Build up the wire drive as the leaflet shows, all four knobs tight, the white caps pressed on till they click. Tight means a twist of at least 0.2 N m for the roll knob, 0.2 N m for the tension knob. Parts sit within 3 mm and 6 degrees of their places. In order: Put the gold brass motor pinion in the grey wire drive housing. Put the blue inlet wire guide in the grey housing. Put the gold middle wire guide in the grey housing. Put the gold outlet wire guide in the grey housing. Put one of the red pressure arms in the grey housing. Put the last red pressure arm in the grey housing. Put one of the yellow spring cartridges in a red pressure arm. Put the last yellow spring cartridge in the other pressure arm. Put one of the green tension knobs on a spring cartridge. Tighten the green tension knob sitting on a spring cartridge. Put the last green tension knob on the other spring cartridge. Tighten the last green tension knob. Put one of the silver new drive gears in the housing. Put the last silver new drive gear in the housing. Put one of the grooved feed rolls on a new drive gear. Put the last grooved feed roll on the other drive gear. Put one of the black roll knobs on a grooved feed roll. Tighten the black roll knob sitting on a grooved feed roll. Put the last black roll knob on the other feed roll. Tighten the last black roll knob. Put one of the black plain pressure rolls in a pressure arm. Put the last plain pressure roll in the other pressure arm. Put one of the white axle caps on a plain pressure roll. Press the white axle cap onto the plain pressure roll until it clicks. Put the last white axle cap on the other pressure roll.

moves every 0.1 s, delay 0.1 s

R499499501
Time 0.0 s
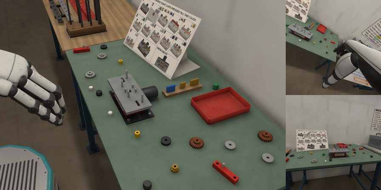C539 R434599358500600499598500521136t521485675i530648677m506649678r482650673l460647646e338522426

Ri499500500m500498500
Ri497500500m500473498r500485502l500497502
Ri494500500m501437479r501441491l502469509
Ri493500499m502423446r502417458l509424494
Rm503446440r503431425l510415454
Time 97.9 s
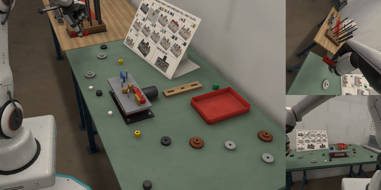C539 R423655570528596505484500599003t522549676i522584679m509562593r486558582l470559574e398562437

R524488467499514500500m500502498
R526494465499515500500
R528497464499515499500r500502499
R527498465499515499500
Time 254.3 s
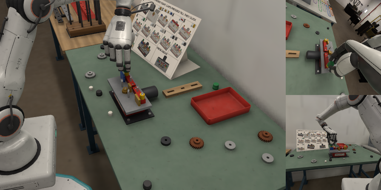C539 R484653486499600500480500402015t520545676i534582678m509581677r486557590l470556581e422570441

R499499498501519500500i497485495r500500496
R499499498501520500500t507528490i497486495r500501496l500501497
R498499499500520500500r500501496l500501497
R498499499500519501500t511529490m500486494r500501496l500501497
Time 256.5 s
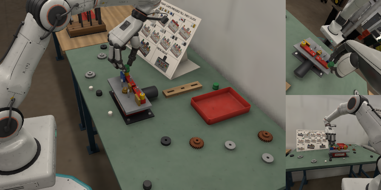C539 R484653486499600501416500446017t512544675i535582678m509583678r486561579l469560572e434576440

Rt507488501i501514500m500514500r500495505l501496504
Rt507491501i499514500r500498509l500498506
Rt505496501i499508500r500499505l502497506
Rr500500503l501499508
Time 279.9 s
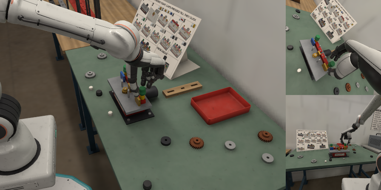C539 R500652449502600498549500587044t521534676i534599678m509599678r486557594l469555585e390554401

R501500499501461501500
R500500499500458502500
R500500499500454502500
R501500499500455502500
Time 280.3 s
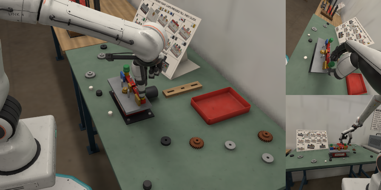C539 R500652449503600500490501599044t521534676i534599678m509599678r486557594l469555585e407556403

R501500499500460502500t500502500i500498500m500498500
R500500500499468502500t500505500i500496500m500495500
R500501500499476502500i500496500
R500501500499487502500t500504500i500496500m500496500
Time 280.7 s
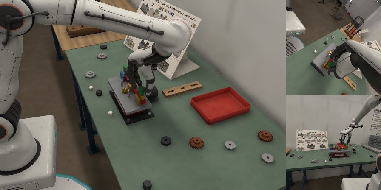C539 R500652449503600502438501578038t521537676i534596678m509596678r486557594l469555585e424561407

R499500500i499499500m500499500r500500499
Rt500506499i499497500m500497499r500500497l501501497
Rt500500499i499500500m501500500r499500500l501500500
Rt500503500i500498500m500498500r500500499l500500499
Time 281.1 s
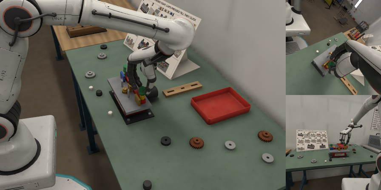C539 R500652449502600501432500574030t521542676i533593678m509593677r486557592l470556583e428563408

Ri501496500m500497501r500500502l500500502
Rt500502501m500496500
Rt500503500i500496500m500495500
Rt500499500i500496500m500495500
Ri500496500m500495500
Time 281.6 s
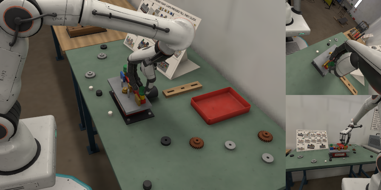C539 R500652449501600501433500574024t521543677i534589678m509589678r486557594l470556585e428563408

Ri500495500m500495500
Ri500495500m500495500
R499499499500501500500i500495500m500500499
R500499499500509500500i500495500m500501499
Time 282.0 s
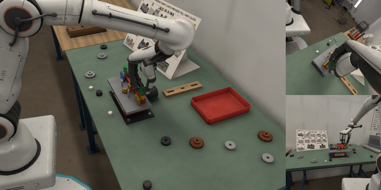C539 R500652449501600501433500574020t521542676i534583678m509583678r486557594l470556585e428563408

R500499498500518500500t500503499i499499499m500498499
R499499498500526500500t501507499i499497499m500495499r500500497l501500498
R499499499501532499500t501511498i498495498m500492498r500500496l501500496
R499499499501538499500t501512497i499494498r500500496
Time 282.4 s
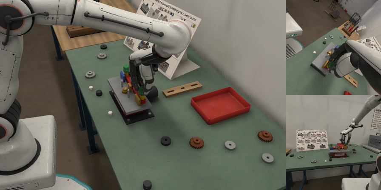C539 R500652449500600500452500588018t521543676i534582678m509584678r486557593l470556585e423561406

R499499498500540499500t501511497m499492497r500500496l501501496
R499499498500541498500r500500496l501501496
R499499498500541498500r500500496
R499499498500539498500r500501496l500501497
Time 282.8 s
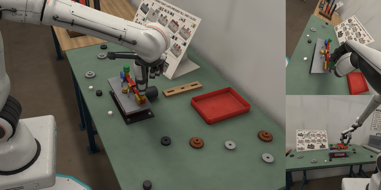C539 R500652450500600499509501600016t521545676i534581678m509583678r486557588l470557579e406556403

R499499498500535498500r500501496l500501497
R498499498500531498500
R498499497500529498500r499501497l500501497
R498499498500525498500
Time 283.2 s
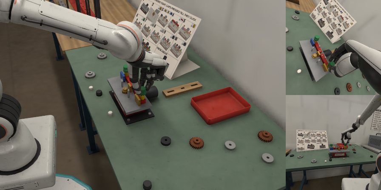C539 R501652449500600499559501580016t521545676i534581678m509584678r486557583l470558575e390554401

R498500498499522499500t501509498r499502498l500501498
R498500498499520499500
R498499498499519499500
R498500498499518500500m500491496r500502498
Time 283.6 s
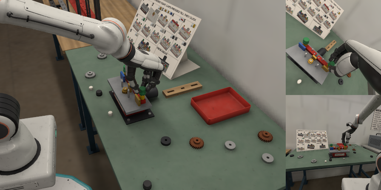C539 R501652449500600499584500555016t522546676i534582678m509584678r486559581l469559573e382555399

R498500498499517500500
R498499499499516500500
R498500499499517500500
R498500498499518500500
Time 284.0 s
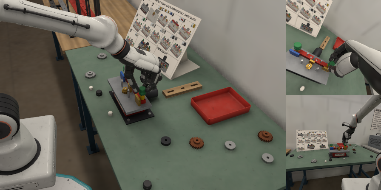C539 R501652449500600499595500531016t522546676i534582678m509584678r486561579l469559572e380555397

R498500498499520500500
R498500499499523500500
R497499499499527500500
R498499499499532500500
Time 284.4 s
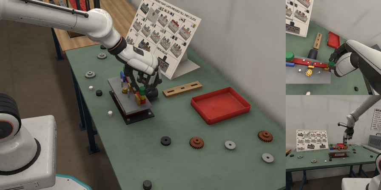C539 R502652449500600499600500501016t522546676i534582678m509584678r486561579l469559572e381555396

R498499499499537501500
R498499499499541501500t499507498m499490496
R498499499499542501500
R498499499499541501500
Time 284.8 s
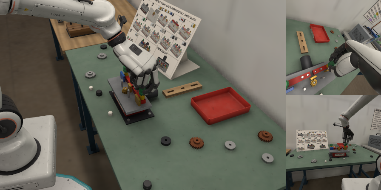C539 R502652448500600500586500449016t522546676i534583678m509584678r486561579l469559572e391554401

R498500499499541501500
R498500499499541501500
R498499499500541502500
R498499499500542502500
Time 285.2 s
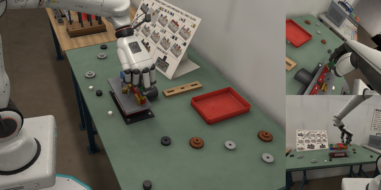C539 R501652448500600500540500408016t522545676i534582678m509583678r486561579l469559572e406556414

R498499499500541502500
R498499500500540501500
R498499500500540501500
R498499500500541501500
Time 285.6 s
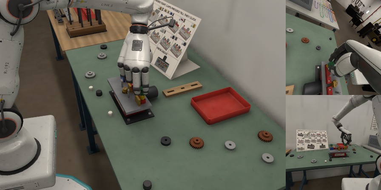C539 R501652448500600500478500402016t522545676i534582678m509583678r486561579l469559572e421563423

R498499500501541501500
R498499499501540501500
R499499500501540501500t498509498m500493497
R499499500501540501500
